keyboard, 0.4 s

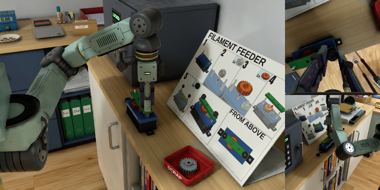R 13 445 723, 2 100 0, 2 0 -100, 23. Base. Camera 1405, 0 50 87, 100 0 0

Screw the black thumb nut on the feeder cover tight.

> z14
